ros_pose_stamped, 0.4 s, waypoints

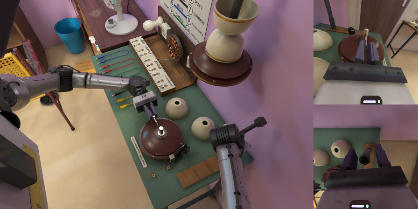R 679 -81 181, 57 10 -82, 17 -99 0, 50. L 480 182 108, 0 -100 -1, -100 0 0, 12. Base. Camera 308 -250 866, 23 52 -83, 90 -43 -2
right_pose: {position: {x: 0.6793, y: -0.0809, z: 0.1814}, orientation: {x: -0.950, y: -0.081, z: -0.300, w: 0.027}}
right_gripper: {position: 0.0496}
left_pose: {position: {x: 0.4795, y: 0.1820, z: 0.1076}, orientation: {x: 0.503, y: -0.503, z: 0.498, w: 0.496}}
left_gripper: {position: 0.0117}
base: {forward: 0.0000, left: 0.0000, turn_left: 0.000}

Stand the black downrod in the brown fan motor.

right_pose: {position: {x: 0.6803, y: -0.0811, z: 0.1819}, orientation: {x: -0.951, y: -0.076, z: -0.300, w: 0.026}}
right_gripper: {position: 0.0000}
left_pose: {position: {x: 0.4793, y: 0.1819, z: 0.1071}, orientation: {x: 0.503, y: -0.503, z: 0.498, w: 0.496}}
left_gripper: {position: 0.0000}
base: {forward: -0.0005, left: 0.0000, turn_left: 0.000}
